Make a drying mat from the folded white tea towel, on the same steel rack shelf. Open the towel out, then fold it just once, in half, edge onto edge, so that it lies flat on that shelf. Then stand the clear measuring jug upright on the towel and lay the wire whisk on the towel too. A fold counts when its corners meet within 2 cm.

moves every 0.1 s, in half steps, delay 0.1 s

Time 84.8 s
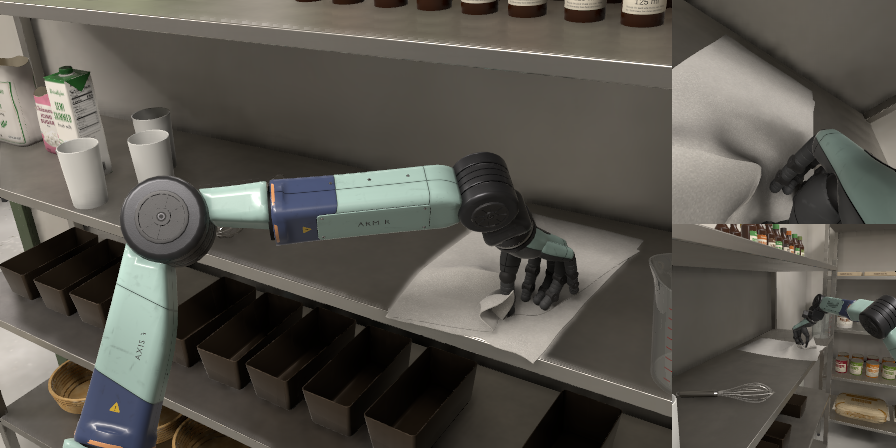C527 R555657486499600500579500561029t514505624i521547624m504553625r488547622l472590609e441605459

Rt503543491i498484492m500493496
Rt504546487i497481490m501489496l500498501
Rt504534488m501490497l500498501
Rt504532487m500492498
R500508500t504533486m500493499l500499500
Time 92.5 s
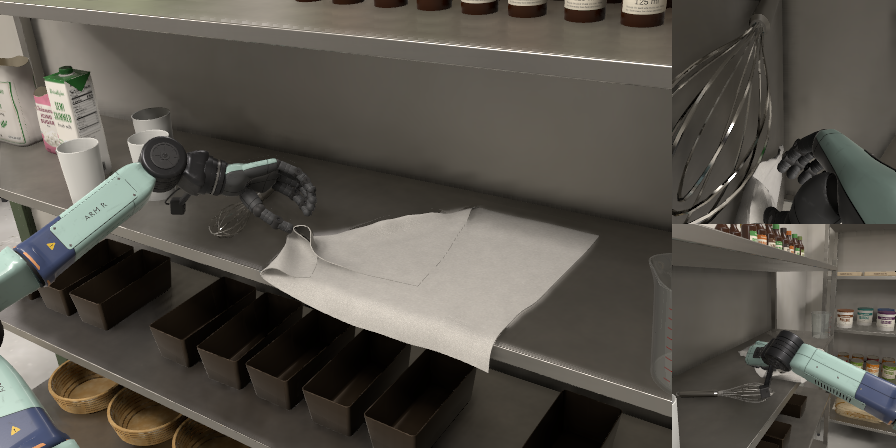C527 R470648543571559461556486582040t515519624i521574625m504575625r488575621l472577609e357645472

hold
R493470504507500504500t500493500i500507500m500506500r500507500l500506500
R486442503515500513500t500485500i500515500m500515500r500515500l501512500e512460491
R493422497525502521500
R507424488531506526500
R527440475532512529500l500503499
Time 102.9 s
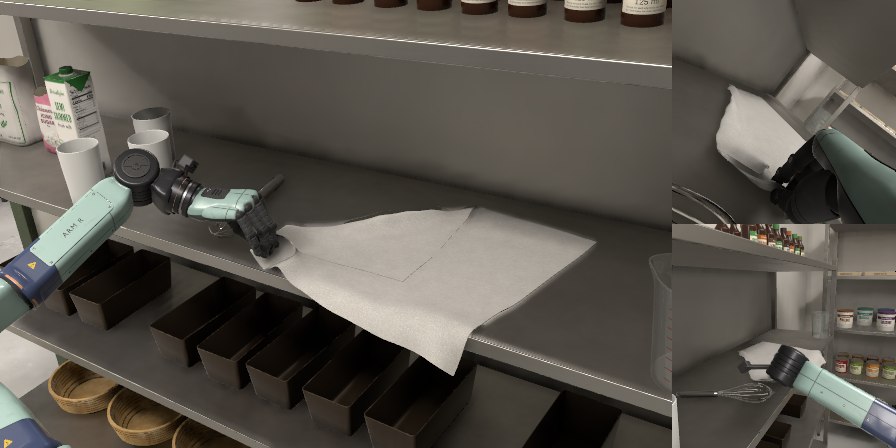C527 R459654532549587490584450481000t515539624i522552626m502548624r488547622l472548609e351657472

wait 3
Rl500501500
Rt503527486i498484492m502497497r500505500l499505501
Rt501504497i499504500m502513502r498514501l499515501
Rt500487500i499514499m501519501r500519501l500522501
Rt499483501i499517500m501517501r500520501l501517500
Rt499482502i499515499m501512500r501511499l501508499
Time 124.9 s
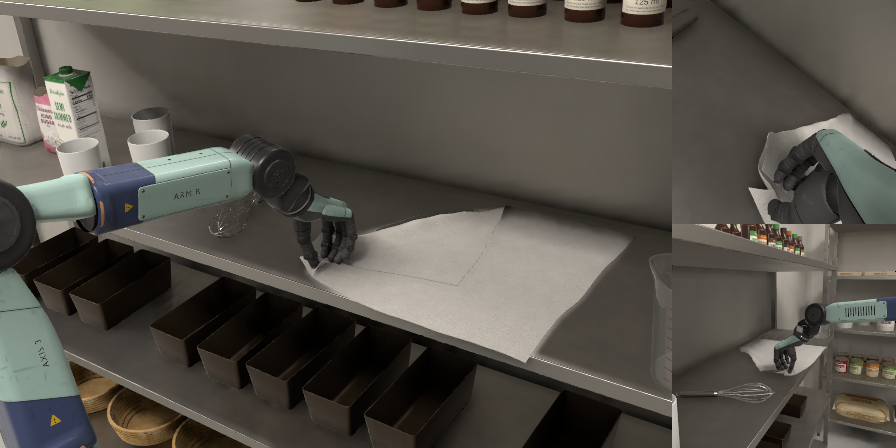C527 R481656524501600502566498575014t513529625i521558626m504558625r487554622l472554610e396590436

Rt502505500i499494500m500495500r500495500
R500510502t502502500i499493499m500495500
R500510500498500500500i499492498m500495500
Rm500495500
Rt502509498m500500499
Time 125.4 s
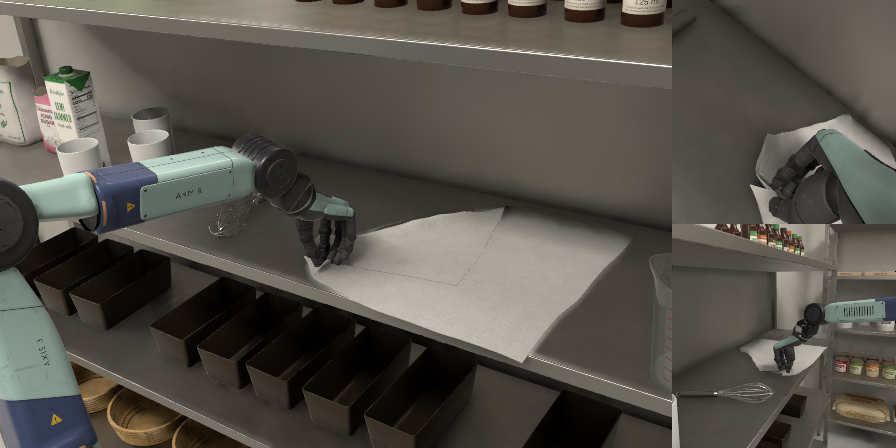C527 R482656525501600502566498575005t513531625i521551626m504551625r487547622l472549610e396591437

Rt504524492i499488495m500497497
Rt506538484i498480491m500494496
R498508500t507543478i497476488m500491495
Ri497477488
R496506499500500498500i497476488m502489495
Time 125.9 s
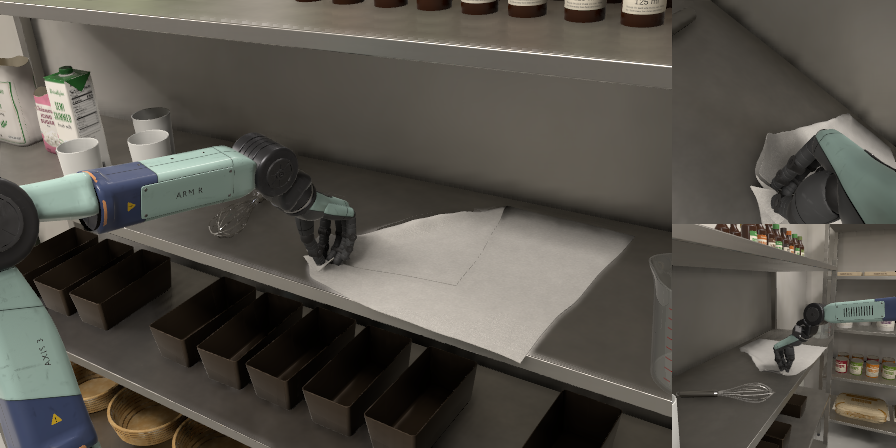C527 R482656525501600501566498575000t512535624i521550625m503550625r487547622l472549610e396591437

R484488502500500490500t508541478
R474470502500500482500t508541478
R464456504499500478500m502488494
R467452502499500478500t508542478
R476464502
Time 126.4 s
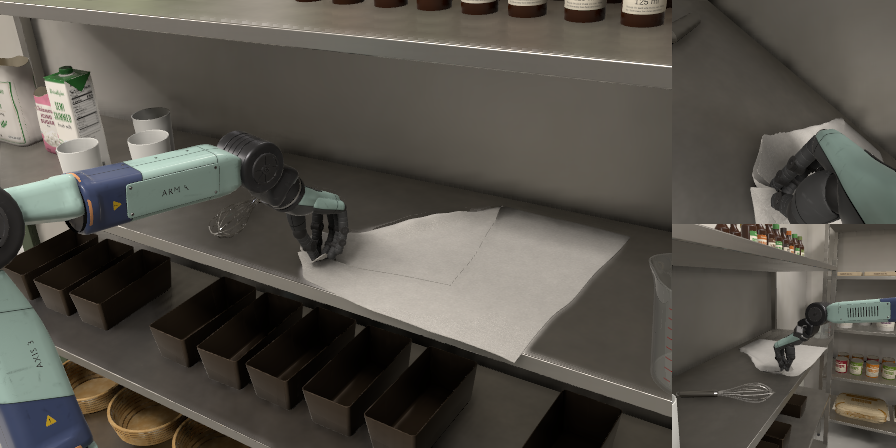C527 R479653525508600501565494575000t513536624i521549625m504550625r487547622l472549610e391591435

hold
hold
hold
hold
R487498505496500491500
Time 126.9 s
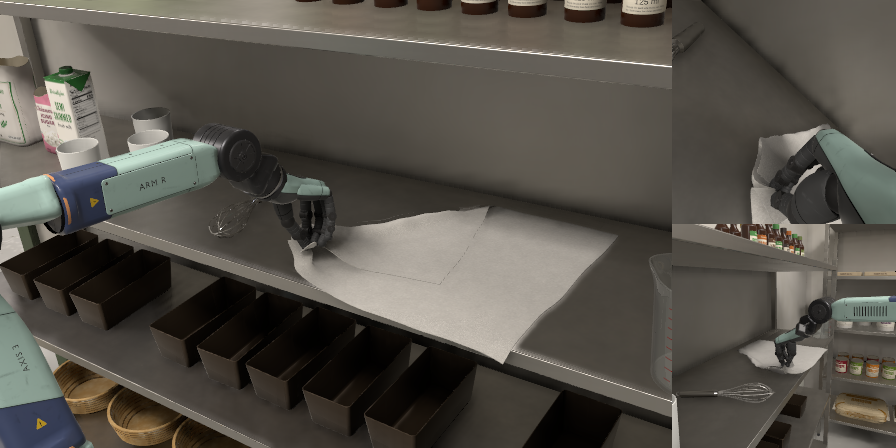C527 R476648525515599501565490575000t513536624i522549625m507550626r487547622l472549610e387592433

R473496508491498480500
R454492515484498467500
R446492517480496460500
R439494521477496454500
R439498521476496452500
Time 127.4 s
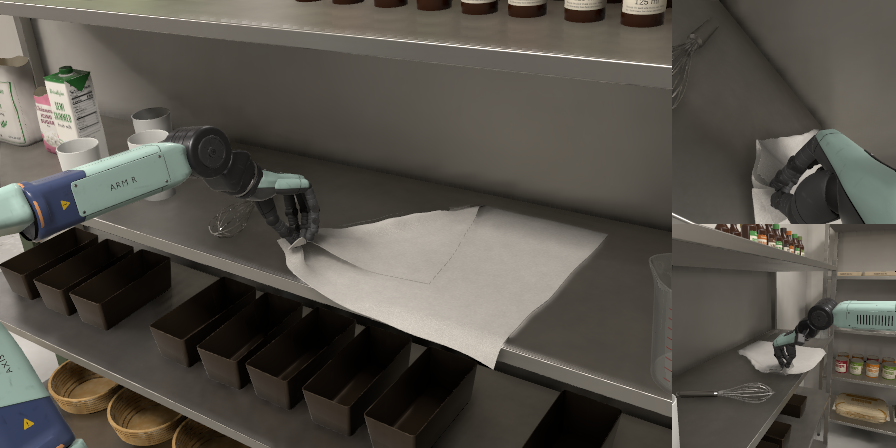C527 R470647527531595493562486577000t513536624i522549625m507550626r487547622l472549610e377597436

R440504523476494452500
R442510522477494454500
R443516522477492454500
R449520520477492456500
R455518519481494461500
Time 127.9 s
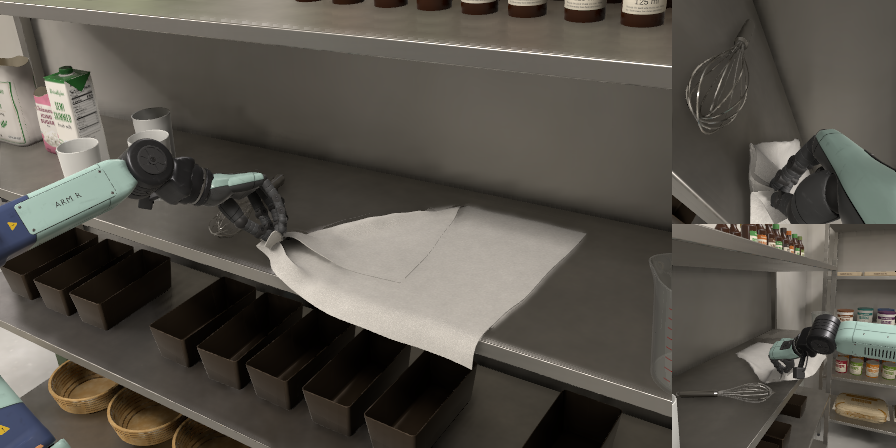C527 R460648530559578481553480582000t513536624i522549625m507550626r487547622l472549610e358612441

R464514515482494469500
R476510510m498487493
hold
hold
R498500500500500498500
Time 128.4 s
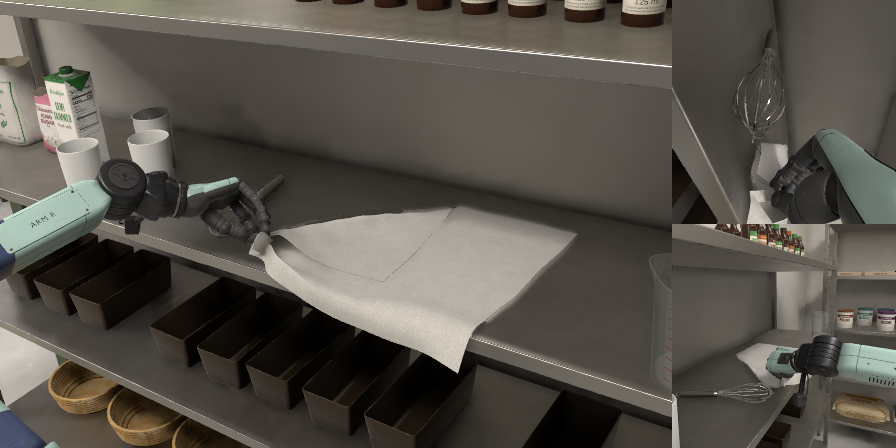C527 R455650533572566477547479586000t513537624i521550625m504549626r487547622l472549610e348623444

R500500500
hold
hold
hold
hold
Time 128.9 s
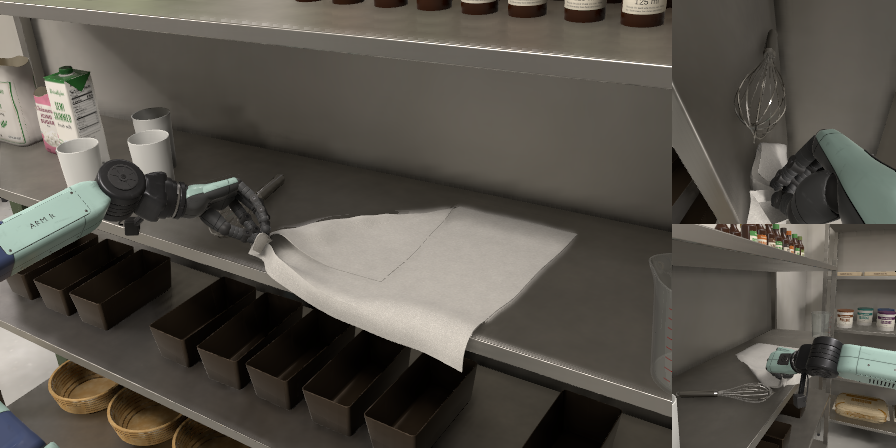C527 R455650533572565477547479586000t513537624i521550625m503549626r487547622l472549610e348624444

hold
hold
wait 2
R500498500501492494500
R500498498501484487500
R499498494501474479500
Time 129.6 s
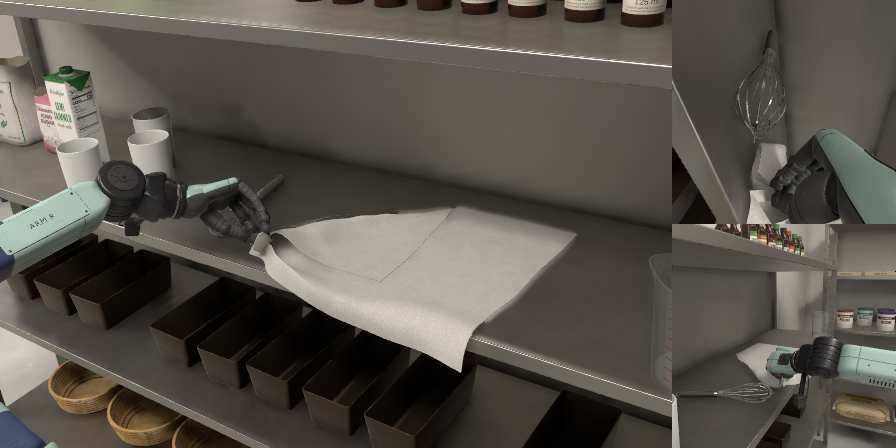C527 R455650533573564478545478586000t513537624i521550626m503549626r487547622l472549610e348624444

R498498492500466473500
R498498492501462469500
R498498492501460469500
R498498492502460467500
R500498492500460467500
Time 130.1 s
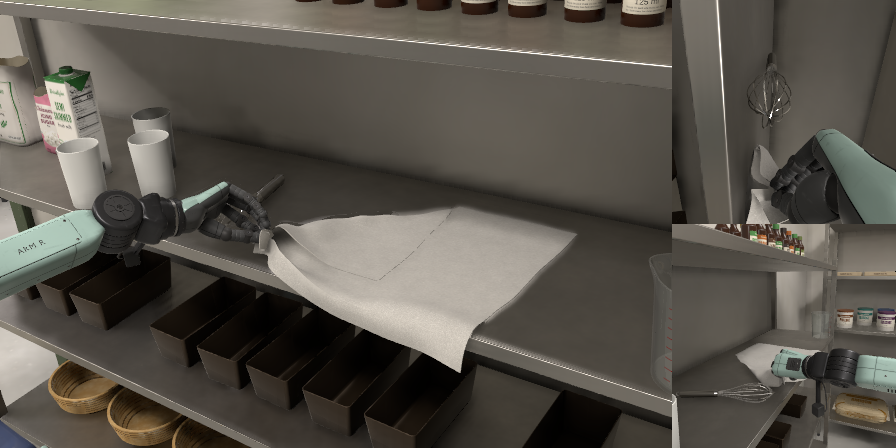C527 R455649532587550497520472594000t513537624i522550626m503549626r487547622l472549610e343624436

R502498491500460467500
R502498491500460467500
R502500491496462468500
R500500492492464467500
R502500491488466466500
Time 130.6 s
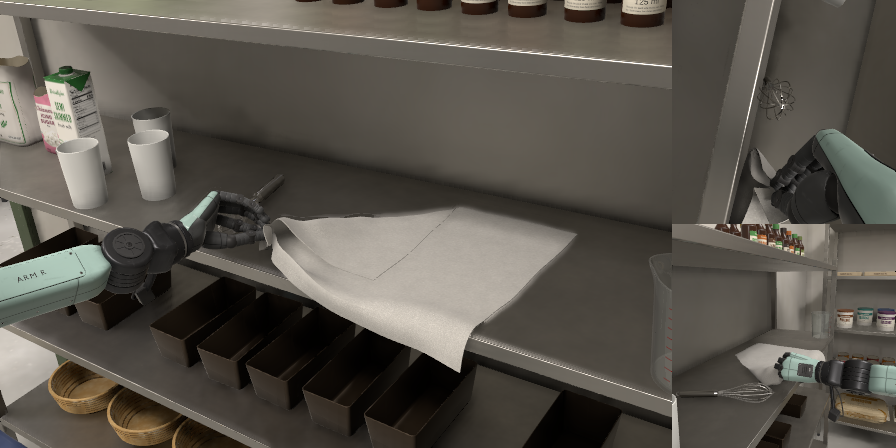C527 R456647532593529521488471595000t513537624i522550626m503549626r487547622l472549610e341624431

R503500493486466466500
R504500493484466467500
R504500493483468465500
R504500493483468465500
R504500493483468465500
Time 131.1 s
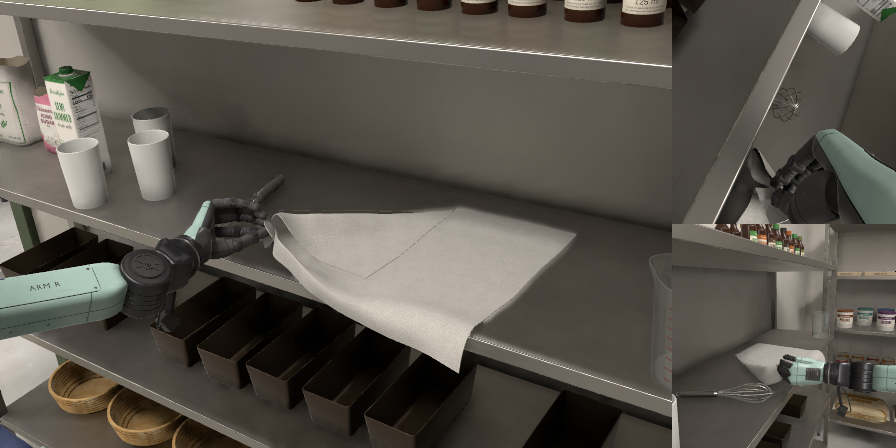C527 R456646531591511540462487592000t514538624i522551626m503549626r487547622l472549610e344620431

R504502493481470465500
R504502493479474464500
R503502495475480463500i496474487
R501502498470486462500
R501502498468490462500
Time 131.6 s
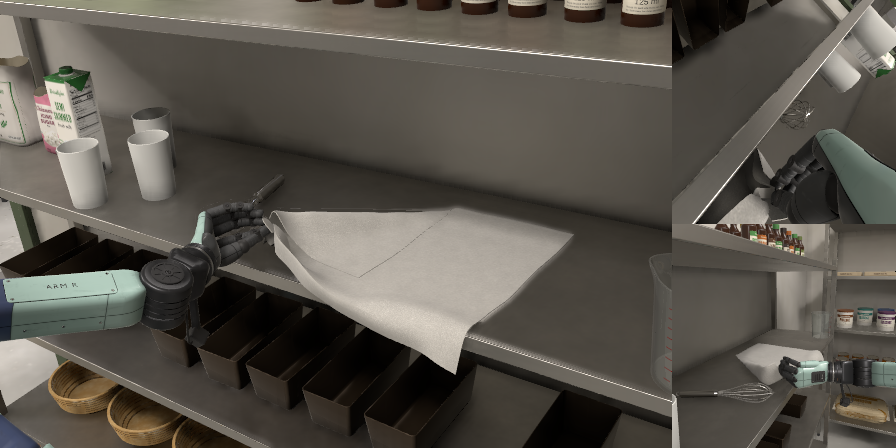C527 R457646530583496555446511583000t514538624i522551626m503548625r487547622l472549610e348617434

R501502498468492460500
R501502498468492460500
R501502498470492462500
R502500500470492462500e492514508
R500502500471492464500
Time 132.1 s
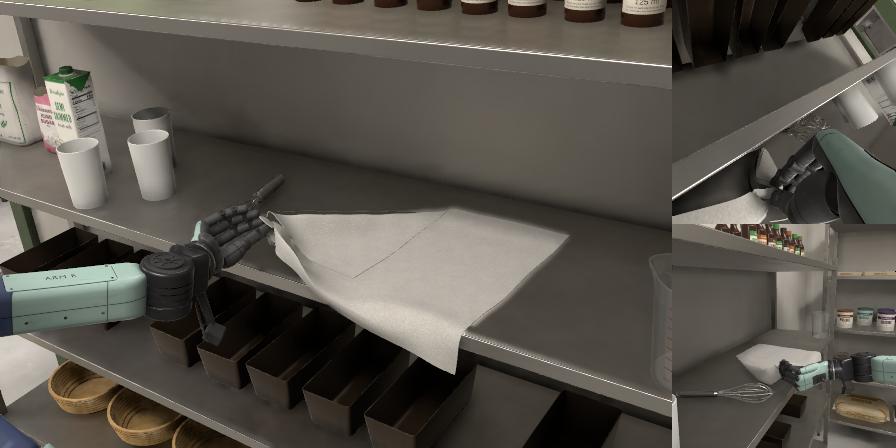C527 R457646530578487562448542575000t514538624i522551626m503548625r487547622l472549610e348618434

R500500500474494469500
R501500498480496476500
R501500498488498484500
R500500500494498491500
R500500500
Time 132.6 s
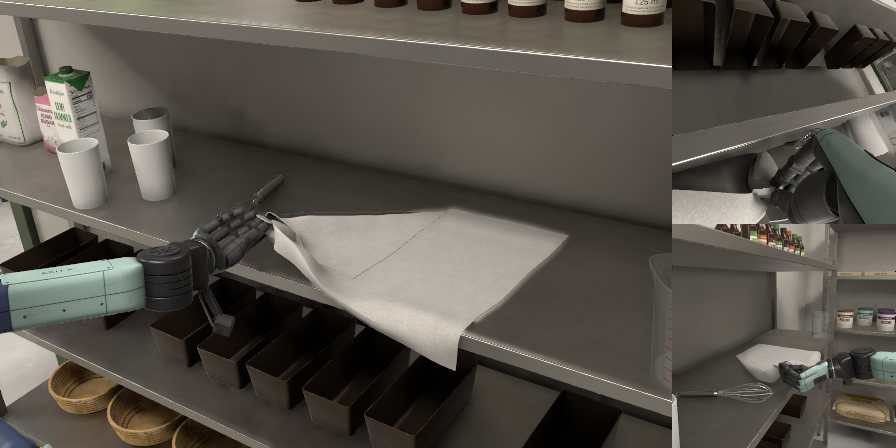C527 R457646530573482566455561565000t515538624i522551626m503548625r487547622l472549610e347620436

hold
hold
hold
Rt506539479i496475487
R498500499498500500500t504529487i497485493m501497497r500505500l499504500
R495500497498498499500t502507497i499501498m501510500r499515501l499512501
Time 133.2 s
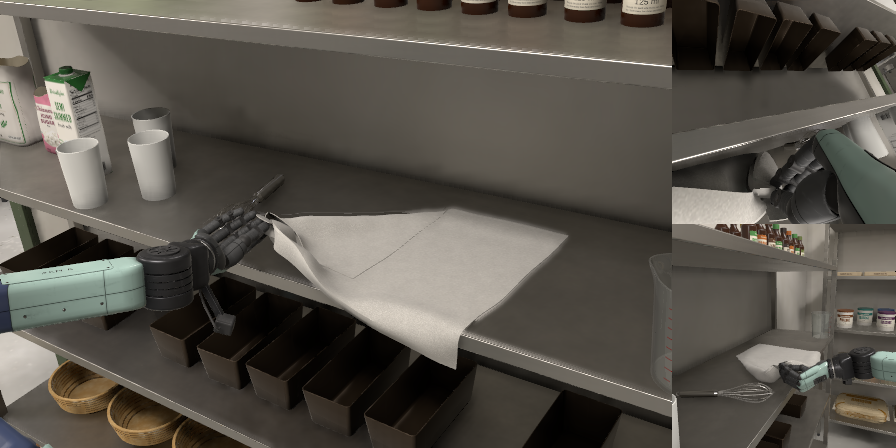C527 R457646530572482567455562565000t514538624i522552626m503548625r487547622l472549610e347620436

R493500497496498499500t501491500i501512499m501514500r499517500l499520501
R493502497t503487501i504515500m500514500r501511500l500513500
R495502497496498501500t502484501i502514499m500512500r501508499l501505499
R495500497496496501500t500493501i500505500l501503499
R495500495t500499500m500503501l501503499
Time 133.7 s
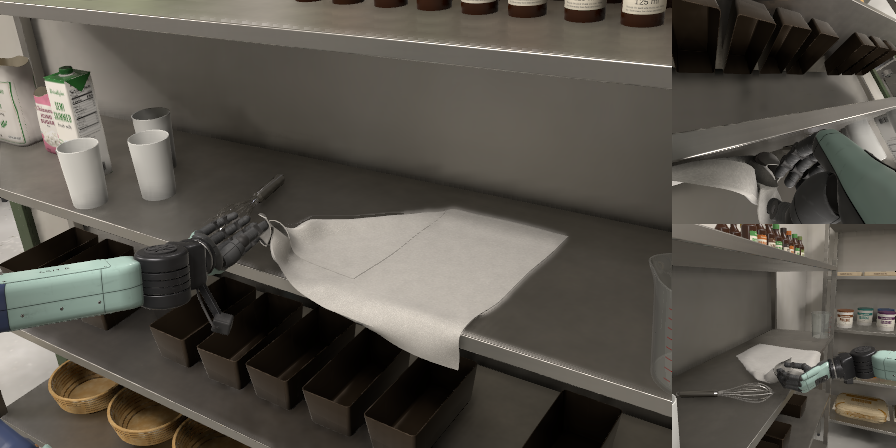C527 R455646530571483568455563563024t515527624i521568625m504565625r488565622l472566610e347619434

R495500495496496499500r500501500
R493500497i500499500
R493500497496496499500
R493500497
R495500497
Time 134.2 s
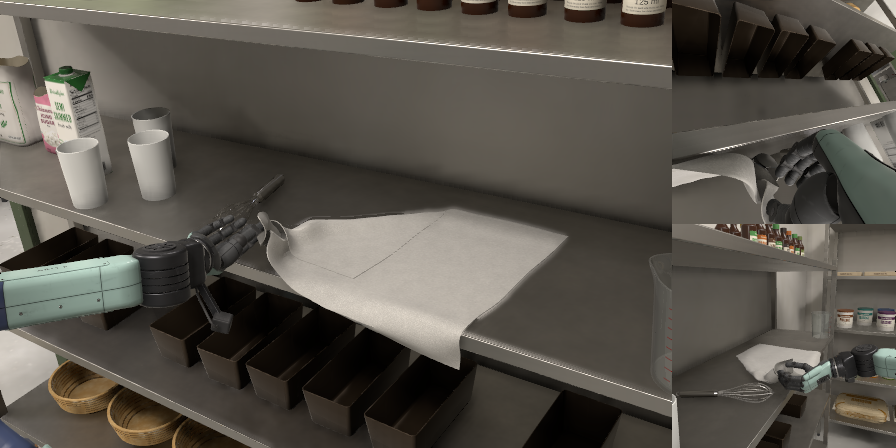C527 R454646529569485570453565560024t515527624i521567625m504566625r488567621l472569609e347618432

R495500497498498500500
hold
hold
hold
hold
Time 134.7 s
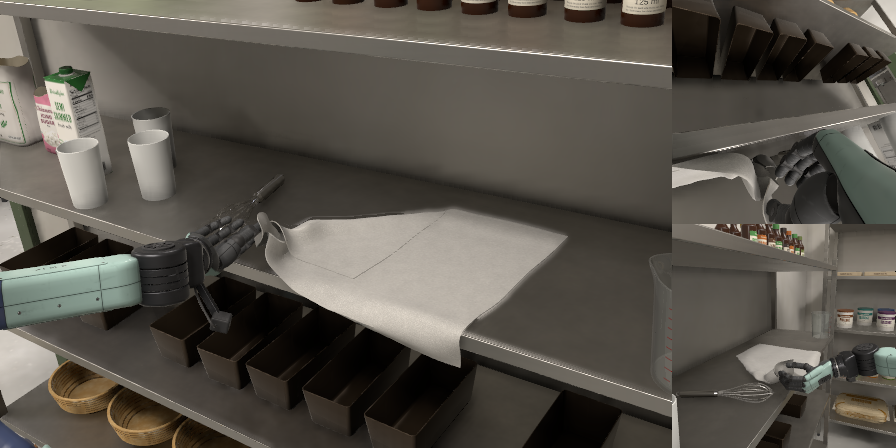C527 R453646529569486571453566559024t515527624i521567625m504566625r488567621l472569609e347617431

hold
hold
hold
Re493514512
Re485530524
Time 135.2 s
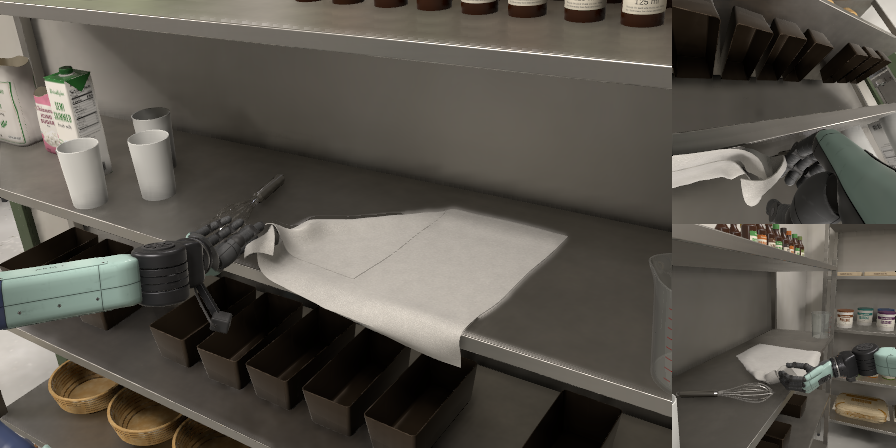C527 R453646529569486571453566559024t515527624i521567625m504566625r488567621l472569609e347617431

Re477544534
Rt500496500i500503500m500504500r500504500l500504500e474552537
R487498487505502505500t500484500i500515500m500516500r500516500l500515500e470546511
R472492470513506513500t500473500i500527500m500523500r500525500l498525498e463536474
R458486454522510522500t500469500i500531500m500530501r500529501l500529494e458528438
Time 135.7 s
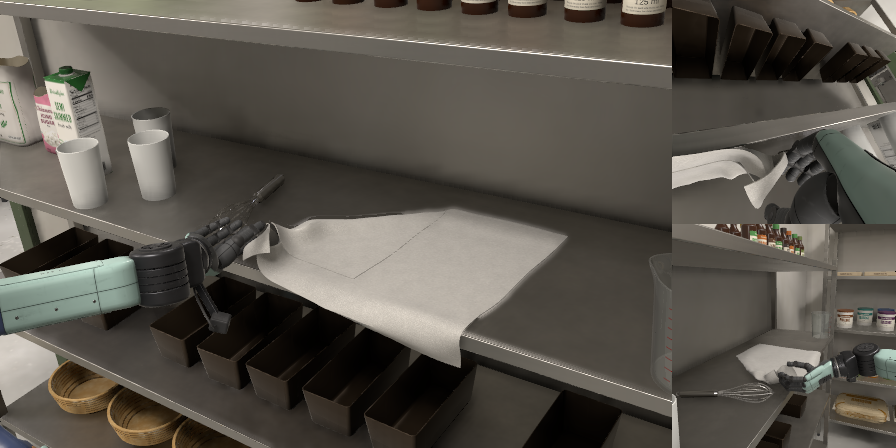C527 R453646528569486571452564560042t515518625i521575626m504575626r488577622l472578609e343624436

R453484450527514528500t500477499i500522499m500525500r500522500l500521493e450538428
R465482457530518532500t500485498i500511499m500517499l501510495e452550446
R480482470529520534500i500505498r500508499l500504498e458556471
R495480481529522536500e468556493
R503480487527524537500e476548502
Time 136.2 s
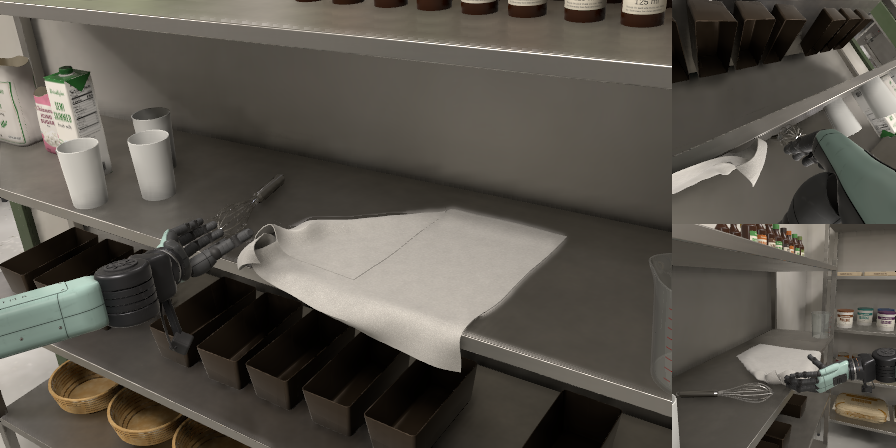C527 R446643519578489561448543574096t515488623i521604625m504606625r487605622l472603603e335632426

R506480490528524539500l500501499e480540501
R506480490527524537500e482540504
R506480490527524537500e485532499
R506480490527524537500e485536506
R506480490527524537500e489532505
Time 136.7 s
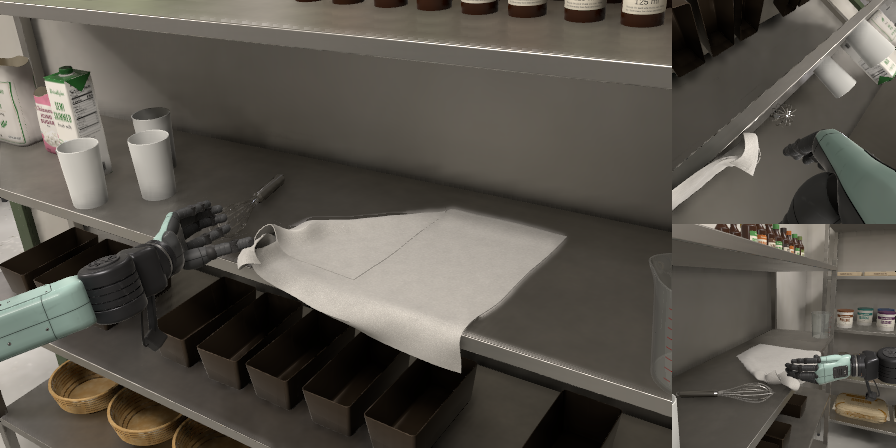C527 R448640517589500546454515588096t515487623i521601626m504606625r487607622l473601604e331640426

R506478492527522537500e491526504
R508478490527522537500e493524506
R508478490527524537500e496512501
R508480490527524537500e496510501
R508478490528524539500e497508503
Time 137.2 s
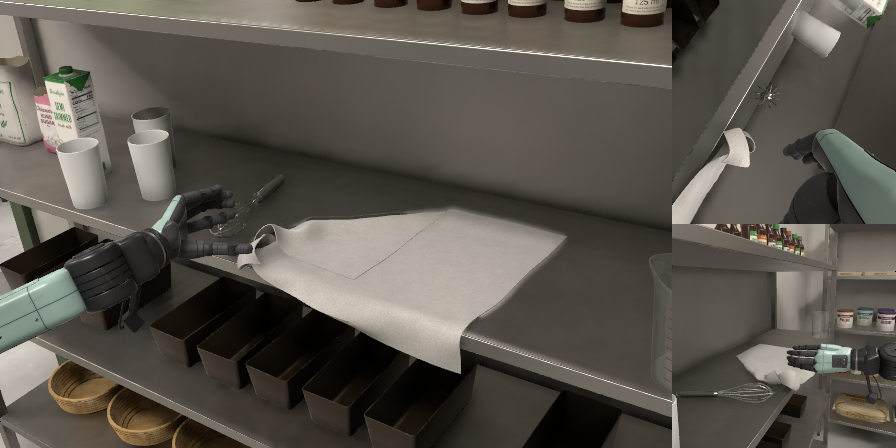C527 R450636514593516533468488594096t515487623i521601626m504606625r487607622l473601604e329645427

R510480489528524539500e501502504
R512478491526524539500e503494503
R523482492523524538500e512476507
R536486496520526540500e519464520
R550490496516526541500e528464541
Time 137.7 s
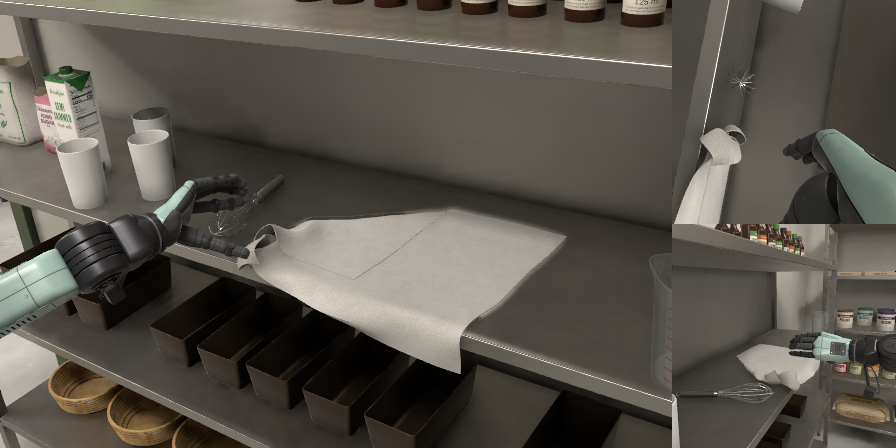C527 R452633512591535523489467594096t515487623i521601626m504606625r487607622l473601604e329644427

R559492498514526542500
R566494499514526542500
R566494501512526542500
R568494500513526544500
R568494500513526544500
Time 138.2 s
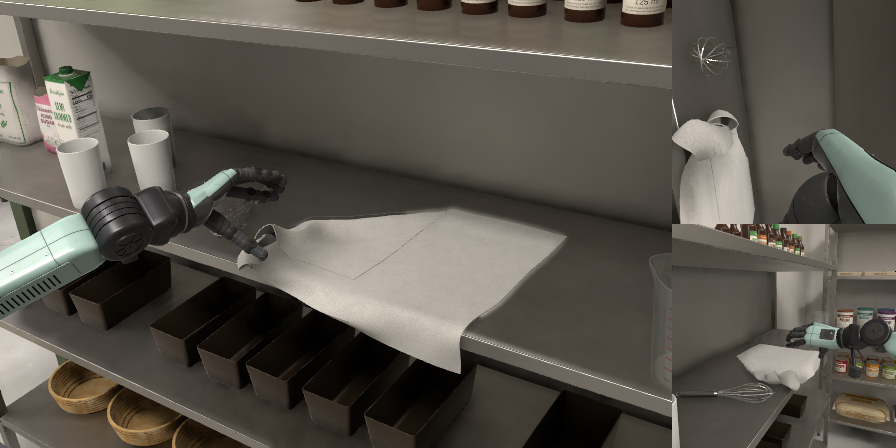C527 R463633512580558512516459590096t515487623i521601626m504606625r487607622l473601604e336638438

R569494498513526544500
R569496498512526542500
R569496498512526542500e571472576
R569496498512526542500e576478578
R569496498512526542500
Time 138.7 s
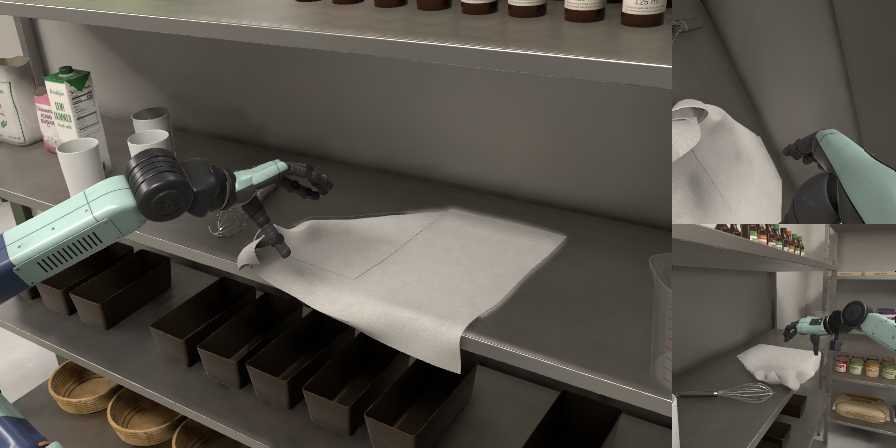C527 R476633511561579505544461581096t515487623i521601626m504606625r487607622l473601604e348632453

R569496498512526542500
R569496498512526542500
R572498499512526542500
R586504500512526540500
R604514504509526539500
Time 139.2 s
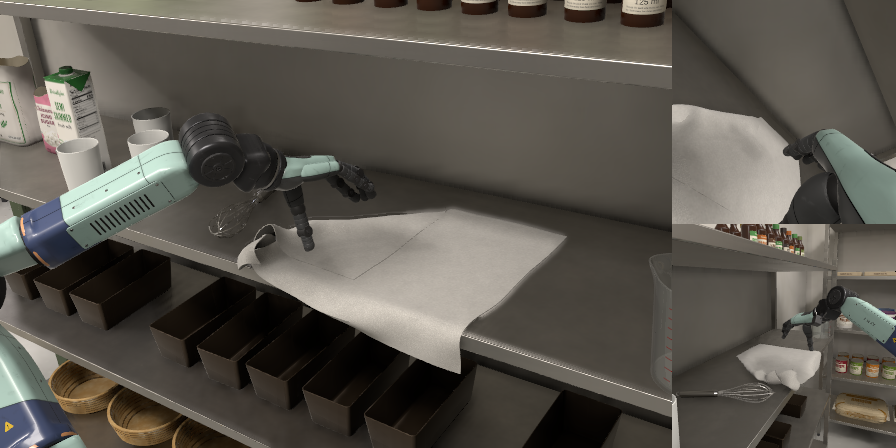C527 R489633511537593503567471568096t515487623i521601626m504606625r487607622l473601604e364626466

R623526508506526534500
R636534511503524528500
R643538513502522524500
R645540515502522524500
R643540513501522522500
